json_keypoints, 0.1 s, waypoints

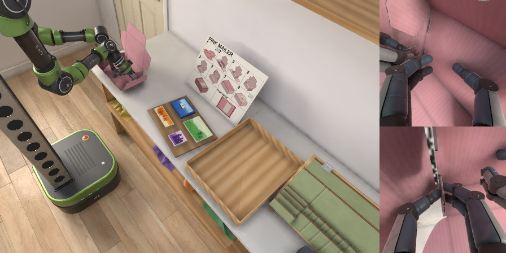R 511 -102 47, 44 9 -89, -2 100 9, 0, tips 0 -9 144, 12 6 146, -12 5 146. L 478 -12 34, 22 -62 -75, -24 72 -66, 35, tips 0 26 145, 12 -26 146, -12 -25 147. Base. Camera 9 -1153 1089, 40 45 -80, 77 -63 4
{"right": {"points": [458.8, -113.2, 154.4, 511.4, -112.4, 46.1, 511.0, -92.5, 47.9], "thumb": [0.0, -9.1, 143.7], "index": [11.5, 6.1, 146.1], "middle": [-11.5, 4.9, 145.8]}, "left": {"points": [452.2, 62.8, 124.4, 471.4, 7.9, 15.9, 484.6, -31.2, 51.8], "thumb": [0.0, 26.2, 145.3], "index": [11.5, -26.0, 146.2], "middle": [-11.5, -25.2, 146.7]}, "base": [0.0, 0.0, 0.000]}

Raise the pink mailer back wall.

{"right": {"points": [452.6, -115.2, 138.7, 506.2, -114.1, 30.8, 505.8, -93.7, 32.7], "thumb": [0.0, 2.6, 138.5], "index": [11.5, -5.8, 141.1], "middle": [-11.5, -5.8, 141.2]}, "left": {"points": [448.9, 66.5, 133.4, 464.4, 22.1, 15.4, 485.7, -37.3, 70.0], "thumb": [0.0, 55.3, 147.3], "index": [11.5, -25.9, 146.3], "middle": [-11.5, -26.0, 146.7]}, "base": [0.7, 0.4, 0.000]}
